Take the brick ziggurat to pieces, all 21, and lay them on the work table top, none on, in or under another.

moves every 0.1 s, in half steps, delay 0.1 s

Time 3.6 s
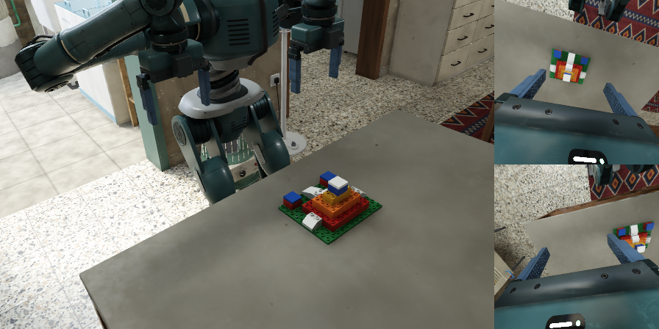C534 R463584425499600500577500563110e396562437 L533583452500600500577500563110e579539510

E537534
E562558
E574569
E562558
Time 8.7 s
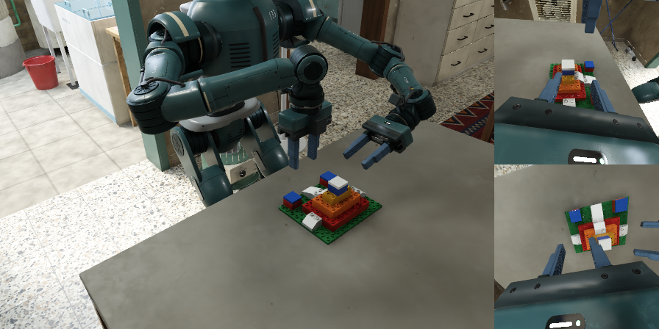C534 R527619427499600501578501563046e454579420 L557629441422539451451511587055e601606543

R588526504 L517520493502476526500
R553516502 L511514497503484517500
R518506500
hold
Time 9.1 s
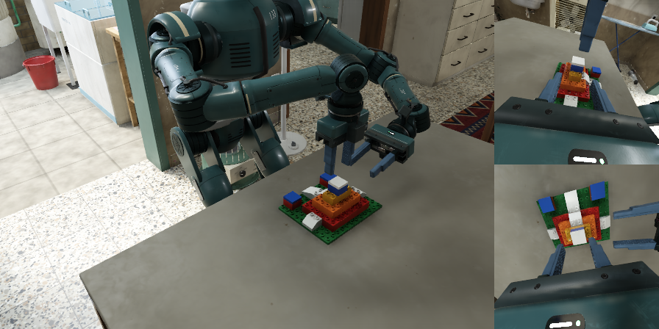C534 R545624428499600501578501562046e471580423 L560633440425527440437500578055e599613548

hold
R500516500 L479508485500502500495
R502532501498500499500 L457516469
R502536501 L448522462498500499500
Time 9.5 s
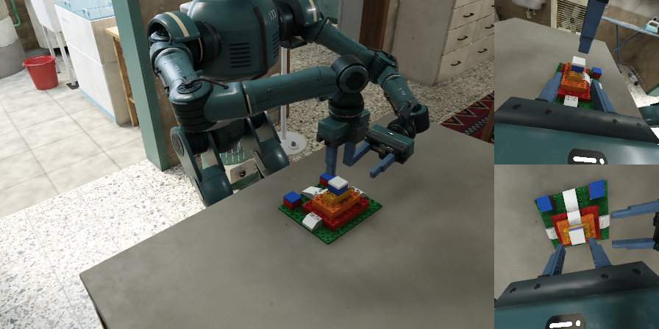C534 R545625428499600500578500562046e470581423 L559633439425526440438500578052e599613547

R505530503 L450522466
R505522503 L462516474
R503518499 L474510480
R500516500 L480506483
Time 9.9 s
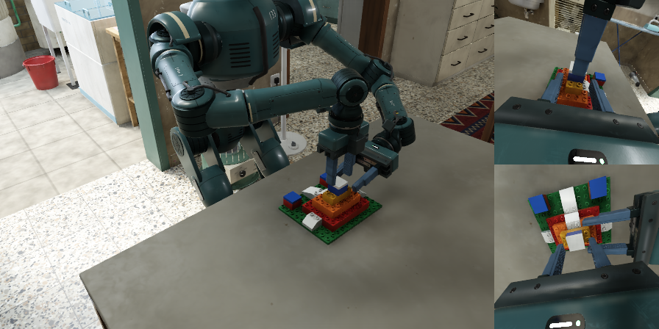C534 R546631429500600500578501562046e471584424 L549637431425526440438500578050e594616539

R500514500 L480506486
R500510500 L488502492
hold
hold
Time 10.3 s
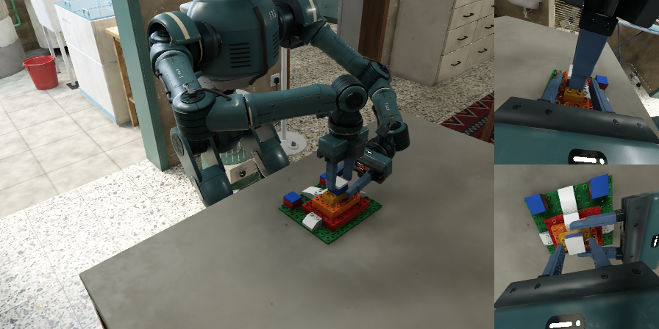C534 R546634428500600500578500562046e471585424 L545638428425526440438500578050e591617536

L500500500
R500498500500500500492 L500500500500500500486
R498498499 L501500498
R498498499
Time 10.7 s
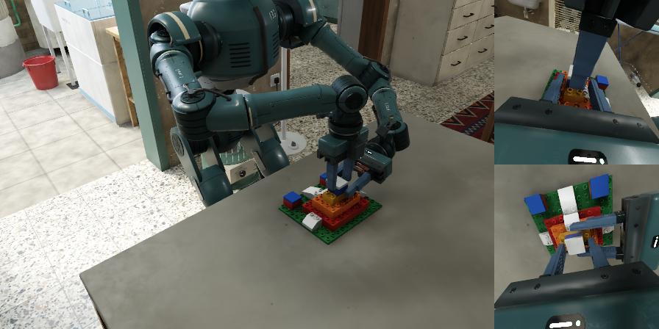C534 R546634429500600500578500562038e471585424 L545638428425526440438501578042e591617536

R498498499 L501500498
hold
hold
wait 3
R500500500500500500462 L500500500500500500464
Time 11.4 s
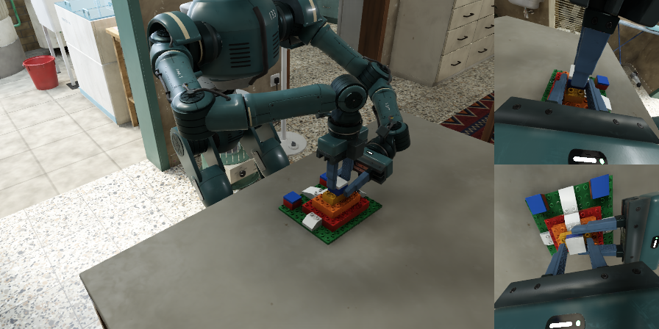C534 R545634428500600500578500562038e470585424 L545638428425526440438501578036e591617536

hold
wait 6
R501500503
hold
hold
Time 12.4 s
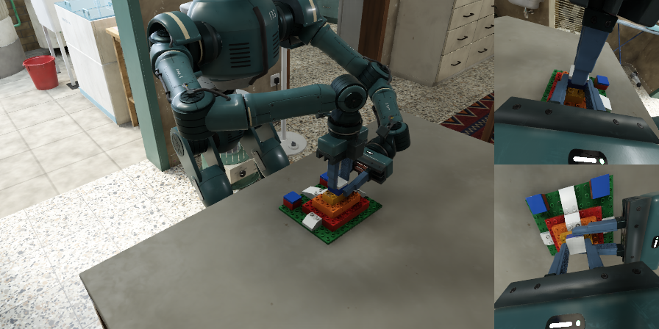C534 R545634428500600500578500562031e470585424 L545638428425526440438501578031e591617536

R499496502
R499494502
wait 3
R501492503
R501490503
hold
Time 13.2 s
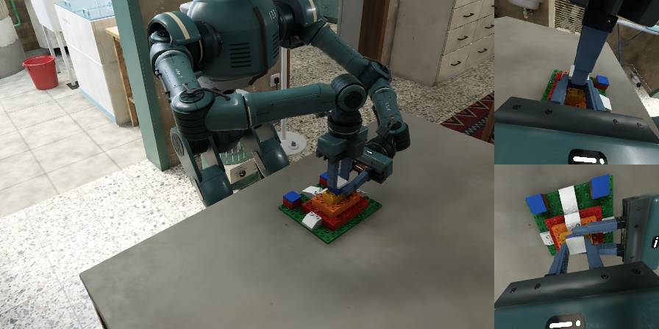C534 R545634428499600499578501562031e470585424 L545638428425526440438501578031e591617536

hold
hold
R501490503
R501488503
R501488503
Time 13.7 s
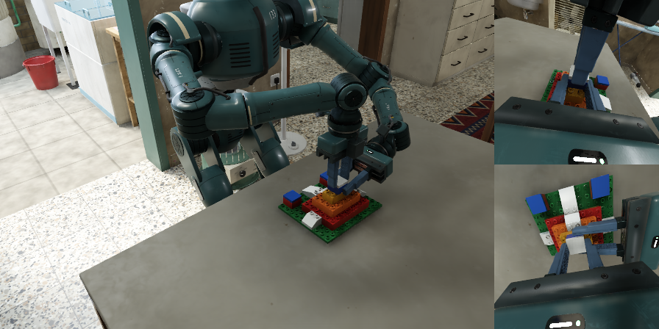C534 R545633428499600499578501562031e470584424 L545638428424525440438501578031e591617536

hold
hold
R501490503505500496500 L501510498
R499488502507500490500
hold
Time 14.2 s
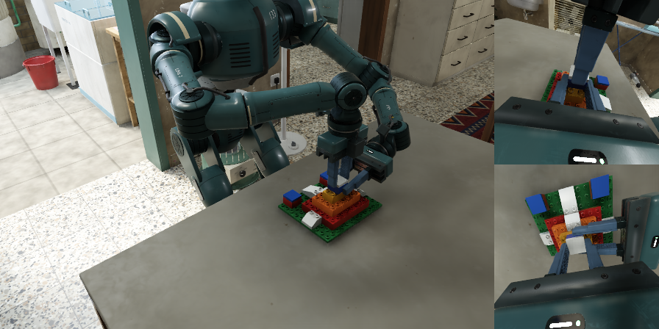C534 R545633428500600500578500562031e470584424 L545637428424525440438501578031e591617536

L503510499
hold
hold
hold
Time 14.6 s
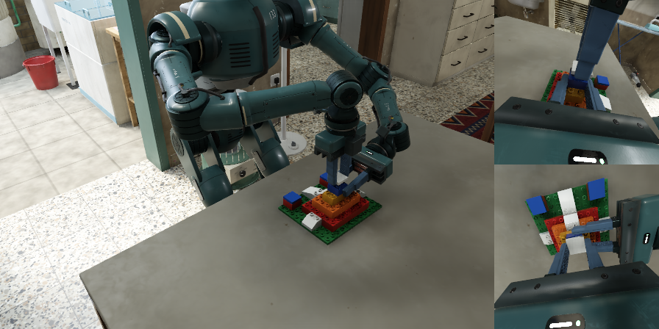C534 R545631429504600503578496562031e468584423 L545638428425526440438500578031e591617536

hold
R500502500
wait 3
R494486490 L502502501500500500519
R484476478502502501500
R465492455500506500500
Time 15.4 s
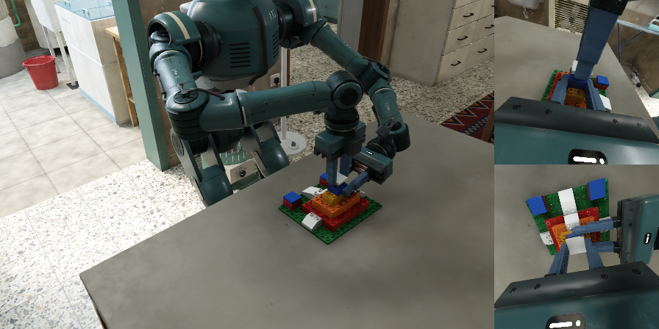C534 R545630428504600502578496562031e468584423 L545638428425526440438500578032e591617536

R447516437499508502500
R435528426498508504500 L498500499
R432526427498508504500 L504500502
R434526426498510504500 L520496517502500496500
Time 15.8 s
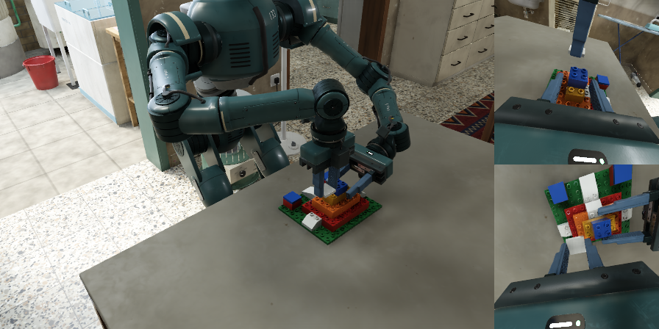C534 R534632416503600502581497558031e458584421 L545639428425526440438500578050e591617536

R437528425499510502500 L540492532505500496460
R437528425499510502500 L549492541505500494460
R438524423496510503500 L543498544506500492460
R442530425496508503500 L526506547506502492463
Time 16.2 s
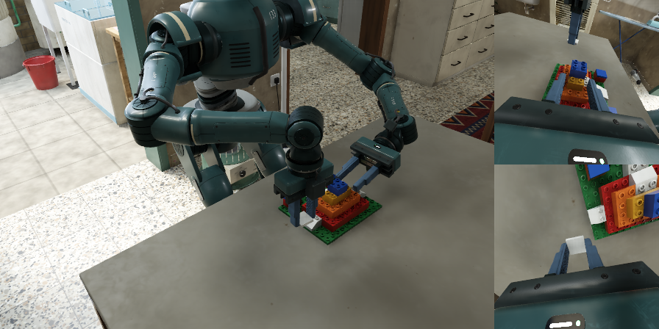C534 R521638400501600501585498552031e448586420 L552637434426530440437500578037e596614541

R449540433498506504500 L509514547506502492500
R467552454499504502500 L500522549506500492500
R486556475 L498526548507500490500
R497546489 L493530535505500494500
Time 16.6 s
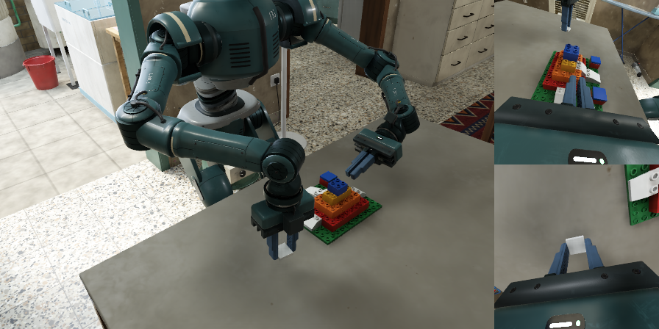C534 R510646386499600500588500548031e444588420 L555640444428537442438501578001e601612551

R501530494 L488532519505500496500
R501522498 L485532508
R502516501 L487526503
L491516500
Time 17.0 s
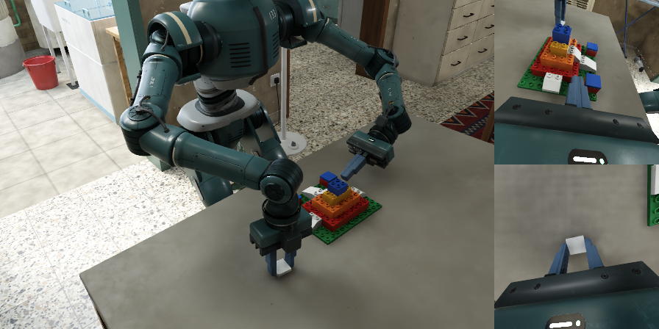C534 R510654384499600500588501548031e445591421 L553647449429542443437501578000e601613554

R500504500 L496506500501500498500
hold
hold
R500502500500500500515
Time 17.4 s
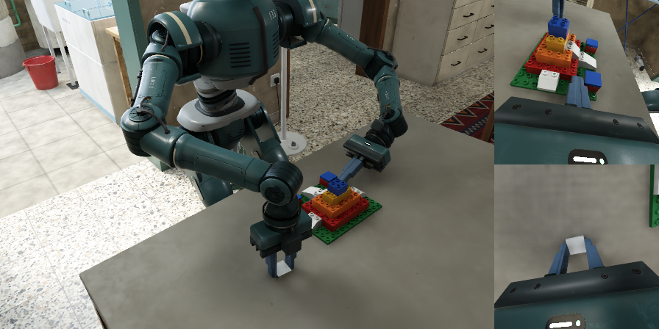C534 R510655384499600500588501548031e445591421 L552649449430543443438501578000e601613554

R500502500500500500513
hold
hold
hold
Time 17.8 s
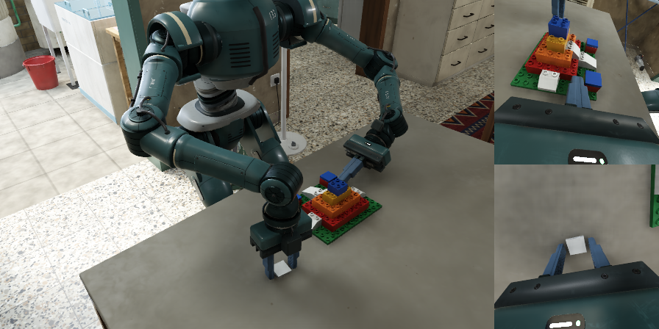C534 R510655384499600500588501548044e445592421 L552649449430543443438501578000e601613554

hold
hold
hold
R499498502
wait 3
R504474505 L501504498
R510448512 L502506496
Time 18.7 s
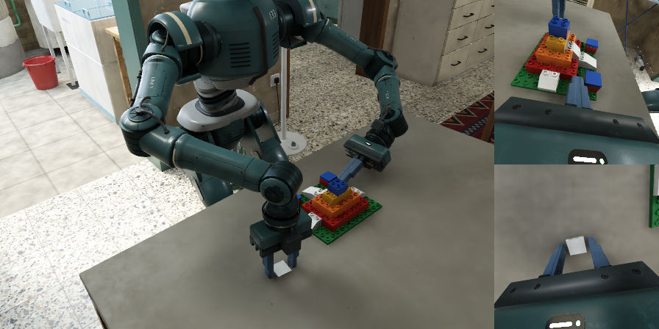C534 R510655385499600500588501548044e444591421 L552649449430543443438501578000e601613554

R527442534500496500500 L502508496
R544452559500492500500 L503508499
R556456571500490500500 L503508499
R555458573500490500500 L502506501
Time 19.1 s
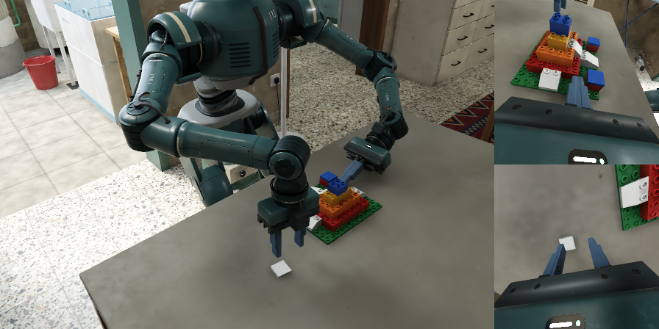C534 R515644392500600500586501551044e445588420 L552650449430543443438501578000e600614553

R555460573502488501500 L500504500
R557460577502488501500 L500504500
R558458575500490500500 L500506500
R555460573500490500500 L502508501
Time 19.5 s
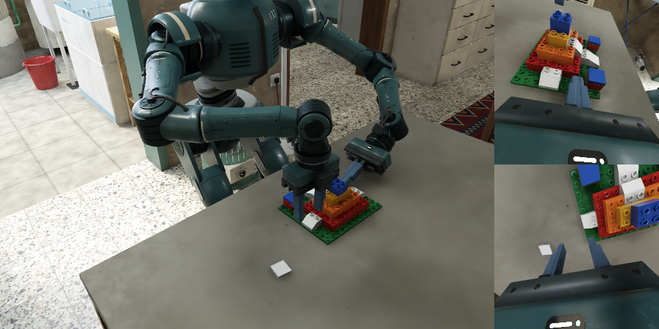C534 R527635408499600500582501558044e453585420 L552651449429543443438501578000e600615553

R552472569500492500500
R551486562
R546502551503498499500
R542514542
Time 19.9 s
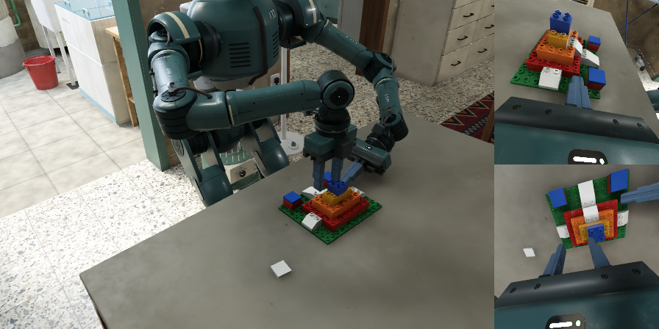C534 R539629423499600499579501562044e464583422 L552651449429542443438501578000e600615553

R529524526
R516530513
R506532501500500500500
R503532499
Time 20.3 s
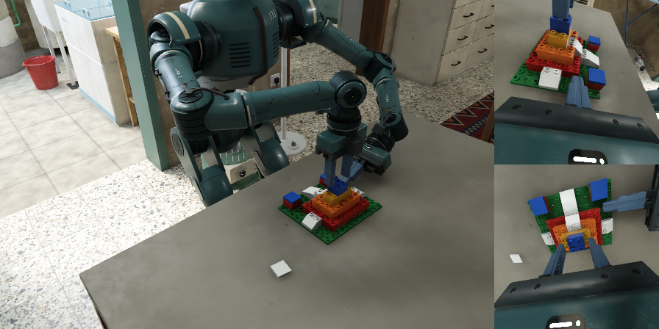C534 R545633429500600500578500562044e470585424 L552651449429542443438501578000e600615553

R501520498
hold
hold
R500500500
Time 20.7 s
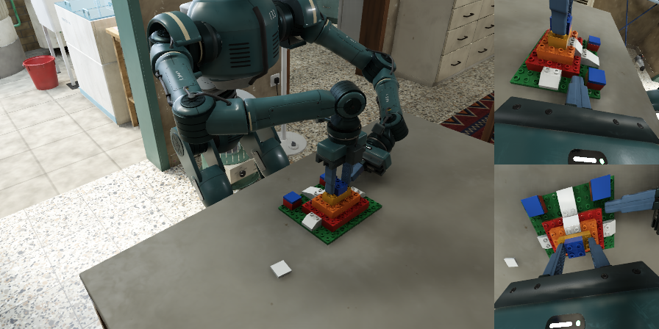C534 R545637429500600500578500562044e470587424 L552651449429542443438501578000e600615553

R500500500500500500493
R499500497
R497500492500500500460
R498500495500500500463
hold
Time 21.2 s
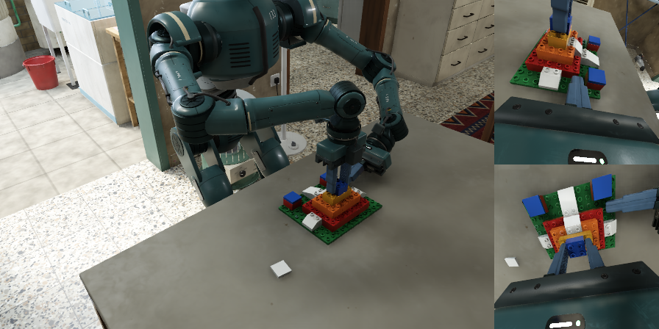C534 R545637429500600500578500562031e470587424 L552651449429542443438501578000e600615553

hold
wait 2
R499500497501500498500
R499500497503500495500
R500498496503500495500
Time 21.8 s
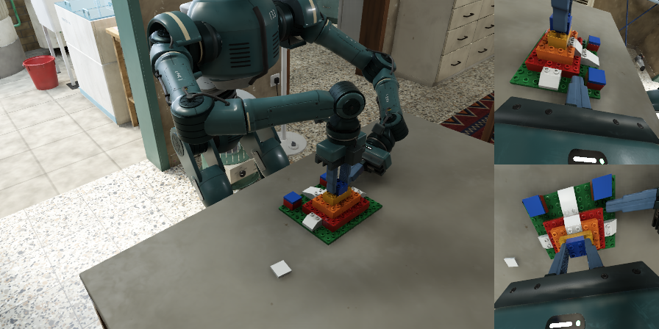C534 R545637429500600501578499562031e470587424 L552651448429542443438501578000e600615553

R500498496503500495500
R500498496502500496500
hold
hold
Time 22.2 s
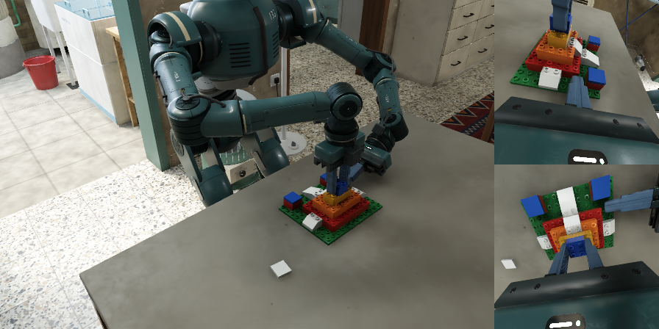C534 R545637428503600503578496562031e468588423 L552651448429542443438501578000e600615553

R501498498502500496500
R501496498503500495500
R499496497504500493500
R499494497504500493500
hold
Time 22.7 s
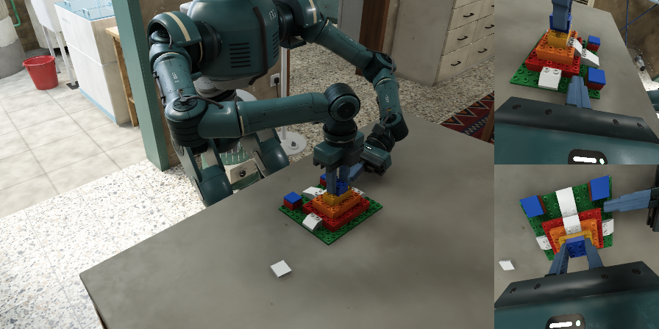C534 R545637428506600505578492562031e466588423 L552651448429542443438501578000e600615553

R501496498501500498500
hold
hold
R499492497502500496500
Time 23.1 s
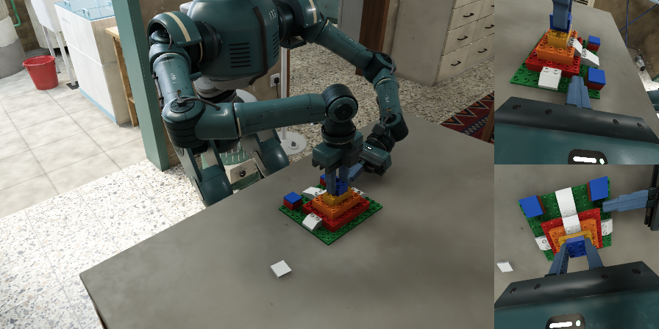C534 R545637428508599507578490562031e465589423 L552651448429542443437501578000e599615553

R499488497504500493500
R499488497504500493500
R500490496502500496500
R501490498
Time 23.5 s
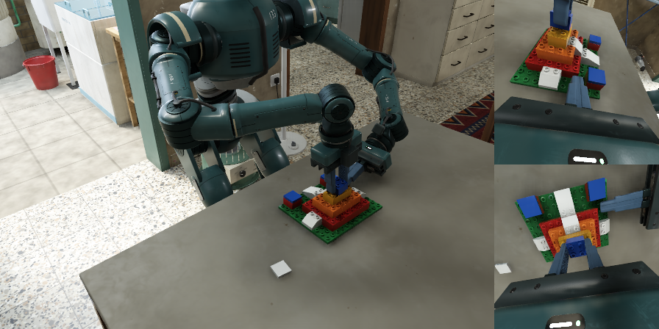C534 R545636428511599509577486562031e463589422 L552651448429542443437501578000e599615553

R499492502
R499494502
hold
hold
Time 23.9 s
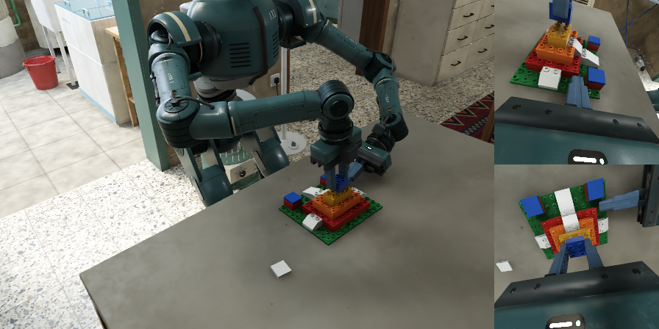C534 R545634428512599509577485562031e463588422 L553651448429542443437501578000e599615553

R479496485499500502500
R454494467498500504500
R436502454497500505500
R432514449496500507500
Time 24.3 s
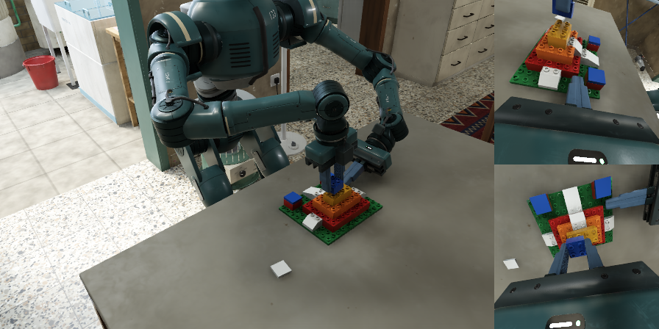C534 R540633424511599508578486562031e459587421 L553651448429542443437501578000e600615553

R430520448495500506500
R427520449495500506500
R422518447496500507500
R416518444496500507500
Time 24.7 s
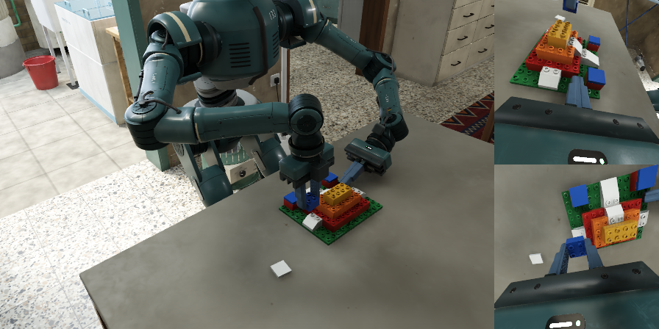C534 R525636413507600505578492562031e447588420 L553651448429542443437501578000e600615553

R416518444495500506500
R424518446495500506500
R435526451495500506500
R448540460497500505500
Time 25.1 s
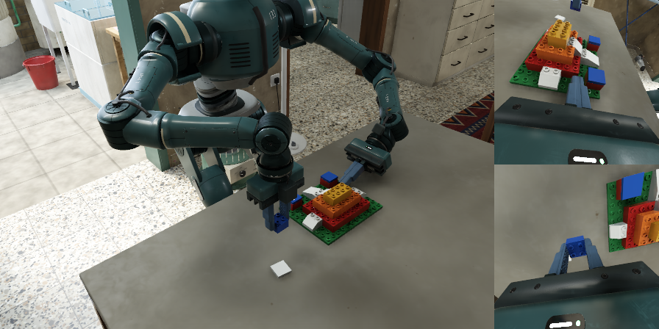C534 R507640401502600502578497562031e434587421 L553651448429542443437501578000e600615553

R471548478498500504500
R489548495
R500538500
R503524499
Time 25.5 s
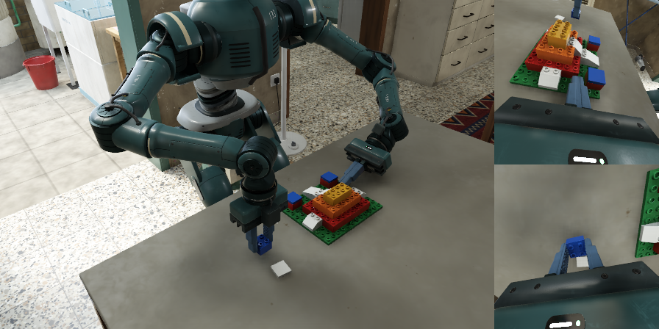C534 R500650396499600500578500562031e430590422 L553651448429542443437501578000e600615553

hold
R500504500
hold
hold
R501500498500500500515
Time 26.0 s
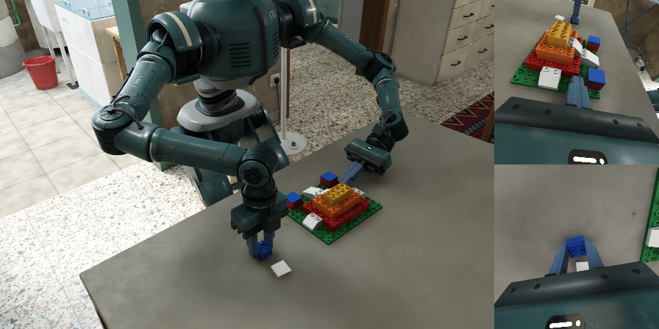C534 R500653396499600500578500562031e430591422 L553651448429542443437501578000e600615553

R501500498500500500514
hold
hold
hold
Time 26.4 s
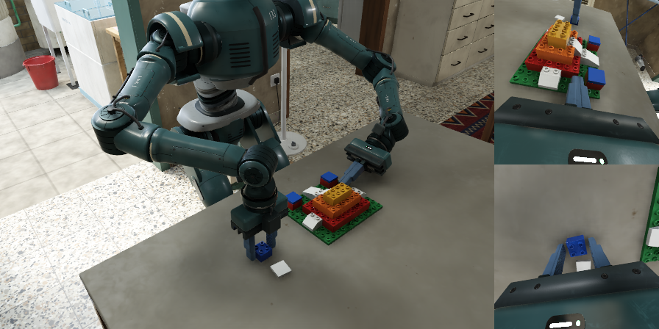C534 R500653396499600500578500562045e430591422 L553651448429542443437501578000e600615553

hold
R499472502
R501446503500502500500
R511444510500510500500
R521460515500518500500
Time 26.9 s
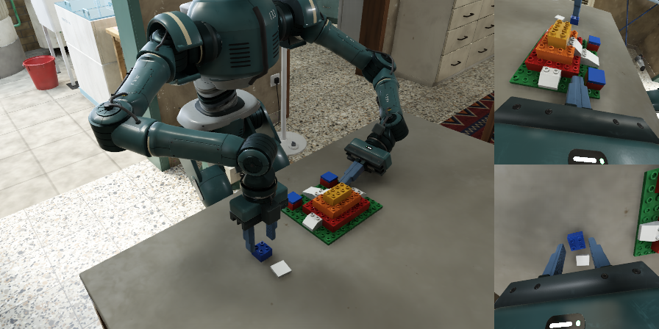C534 R500645396500600500579500561045e430589422 L553651448429542443437501578000e600615553

R531476523500526500500
R538486526500534500500
R542490528500538500500
R544488527500538500500
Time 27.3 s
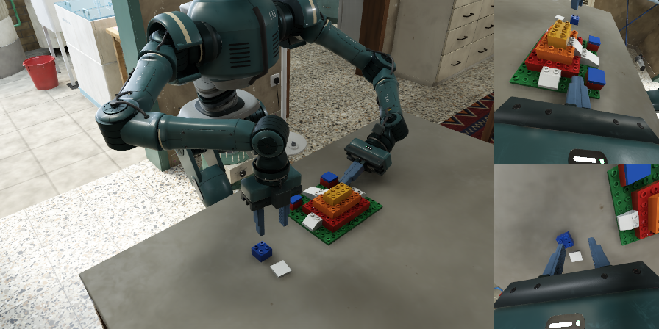C534 R507640401500600500590500543045e434588421 L553651448429542443437501578000e600615553

R544488527500538500500
R542490528500538500500e536494496
R541492530500538500500 Le504494497
R541492530501538498500
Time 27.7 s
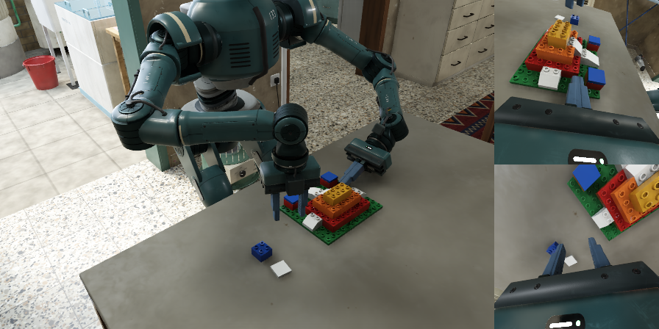C534 R517638408500600499599501516045e442587420 L553651448429542443437501578000e600615553

R541490530501538498500
R542488528500538500500
R542490528500536500500
R541492530500536500500
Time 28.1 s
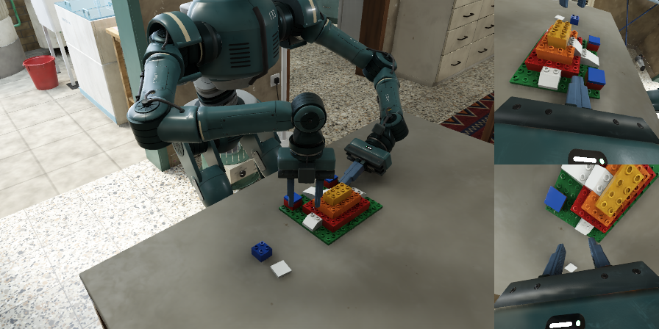C534 R526636414500600500599500487045e450587420 L553651448429542443437501578000e600614553

R538492531500538500500
R540490532500538500500
R541490530501538498500
R542490528501538498500
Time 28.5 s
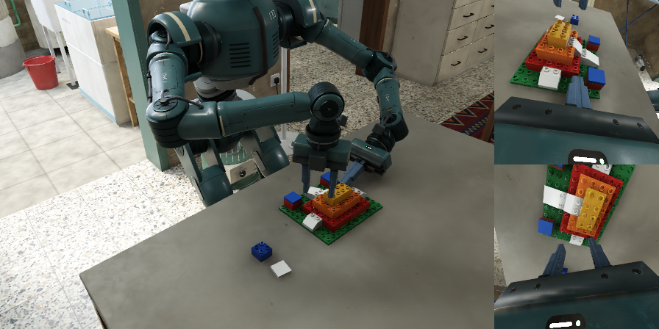C534 R534634421500600500592500460045e458587421 L553651448429542443437501578000e600614553

R541492525500538500500
R540494527500538500500
R533508524500536500500
R524522519500534500500
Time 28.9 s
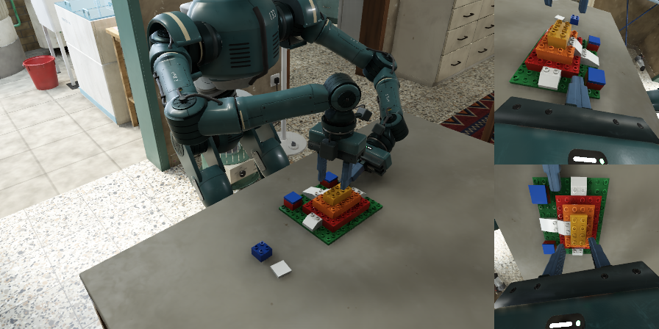C534 R543632427500600500577500436045e467587423 L553651448429542443437501578000e600614553

R512536511500530500500
R505542503500522500500
R501538498500512500500
R501528498
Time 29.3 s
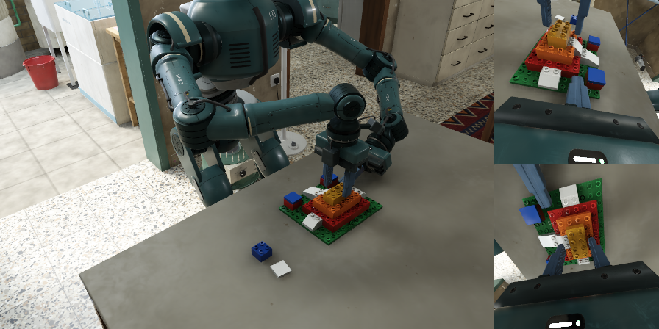C534 R545640428500600500563500422045e470590425 L553651448429542443437501578000e600614553

R499514497
hold
hold
hold
R503498499500500500492
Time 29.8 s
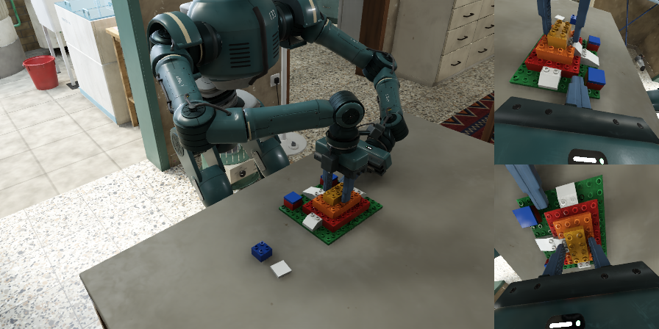C534 R545642428500600500562500422045e470592425 L553651448429542443437501578000e600614553

R504498497500500500460
R504498497500500500460
hold
hold
